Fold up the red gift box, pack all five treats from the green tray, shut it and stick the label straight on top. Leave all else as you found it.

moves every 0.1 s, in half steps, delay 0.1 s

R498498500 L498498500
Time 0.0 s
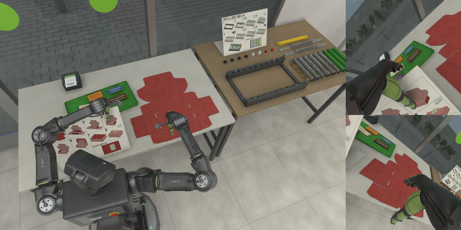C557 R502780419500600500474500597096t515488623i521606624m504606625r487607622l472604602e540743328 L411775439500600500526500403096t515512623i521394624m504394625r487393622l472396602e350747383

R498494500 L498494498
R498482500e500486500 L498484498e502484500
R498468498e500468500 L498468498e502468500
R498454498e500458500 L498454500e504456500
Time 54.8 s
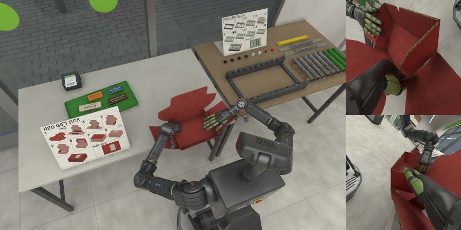C557 R579821446477597497412478458029t556605572i527643597m504654602r483642602l460622585e667787414 L505820434463584539410479461000t515462624i519449626m505449624r488452622l472451609e469794344

R476524544t499499502
R482534544
R488534534500500496500t501498503
R496524510492504492500t504497504
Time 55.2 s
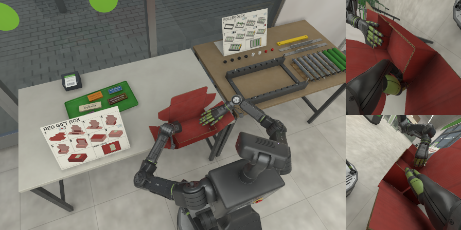C557 R575825454477597496412478459027t551607572i527643597m504654602r483642602l460622585e659788417 L505820434463584539410479461000t515462624i519449626m505449624r488452622l472451609e469794344

R504514490486506488500t505496504
R506512484482506488500
R504512486482504494500t502497504
R496512490486502508500t501497505
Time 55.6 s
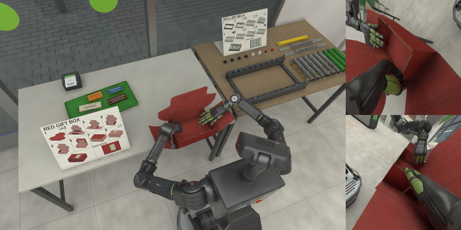C557 R575826453482597484409477465029t556604573i527643597m504654602r483642602l460623585e656788419 L505820434463584539410479461000t515462624i519449626m505449624r488452622l472451609e469794344

R490514492488502520500r499503495l500501500
R490516492490500524500r499504495
R490516490492500520500t501497503l500499502
R496514492494500510500t503497503r500499500l499499502
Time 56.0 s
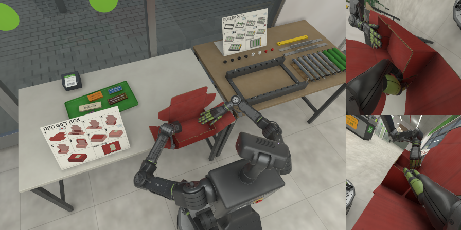C557 R572827451466591475414459469030t554604576i527643597m504654602r482643600l460625582e654793416 L505820434463584539410479461000t515462624i519449626m505449624r488452622l472451609e469794344

Rt503497502r500499500
Rt504498501r500499500l500498502
Rt504498500r500505494l500497503
hold
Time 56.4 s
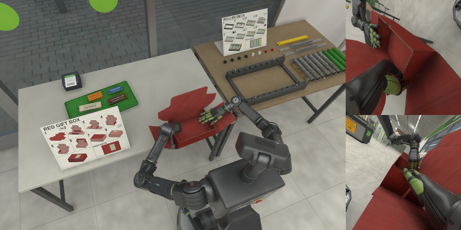C557 R572827451464590475415457469030t555603576i527643597m504654602r483639604l460624584e654794416 L505820434463584539410479461000t515462624i519449626m505449624r488452622l472451609e469794344

R502514496t503499500l500497503 Lt507475489i501514494r500502499
Rt502499500l500499501
Rt502499500
Rt501500500l499499500 Lt505476490i496513495m499501500r501503499
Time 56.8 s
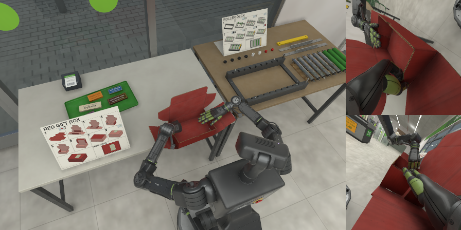C557 R572826451463590475416457468030t557603575i527643597m504654602r483642601l460623586e654793416 L505820434463584540410479461000t517462624i525449626m505449624r487452622l472451609e469794344

Rl499499500
Rl499499500 Lt503481493i495511496r501502499
Rt499500501l499499499 Lt501494498i499503499m501500500r500501499
Rl499500498 L500512496t501501500i501499500m501499500r500499500l500499500
Rr500499500l499501497 Lt501503500i503496501m500497500r500497500l500496500
